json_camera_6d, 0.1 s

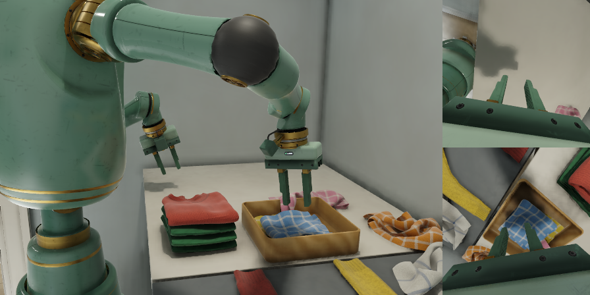R 161 111 854, 12 97 20, -88 1 48, 35. L -157 61 1233, 28 88 39, 93 -35 12, 36. Base. Camera 1222, 1 -97 -24
{"right": {"position": [0.161, 0.111, 0.854], "rotation": [-0.466, 0.228, -0.855, -0.877, 0.009, 0.480], "gripper": 0.035}, "left": {"position": [-0.157, 0.061, 1.233], "rotation": [-0.242, -0.328, 0.913, 0.928, -0.353, 0.120], "gripper": 0.036}, "base": [0.000, 0.000, 0.000]}

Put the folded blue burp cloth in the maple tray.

{"right": {"position": [0.162, 0.115, 0.854], "rotation": [-0.590, 0.204, -0.781, -0.800, -0.022, 0.599], "gripper": 0.035}, "left": {"position": [-0.156, 0.061, 1.233], "rotation": [-0.242, -0.327, 0.913, 0.928, -0.353, 0.120], "gripper": 0.036}, "base": [0.000, 0.000, 0.000]}
